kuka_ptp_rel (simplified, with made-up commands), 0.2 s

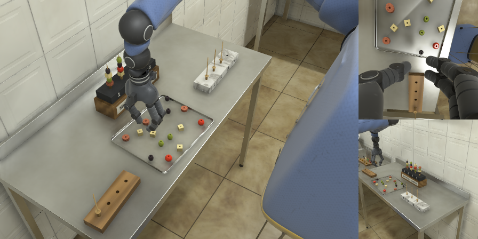R joints 102 18 -112 113 -70 5 -2, 638 17 189, -2 -2 -100, -99 -10 2, 26, tips 0 -25 177, 15 24 178, -15 24 178. Torso joints 854. Base. Camera 46 667 1070, 41 -58 -71, -82 -58 0

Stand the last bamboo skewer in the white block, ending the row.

PTP_REL {A1 -0.70, A2 -4.56, A3 1.33, A4 -2.30, A5 -0.46, A6 0.26, A7 2.08}
GRIP(27.0)
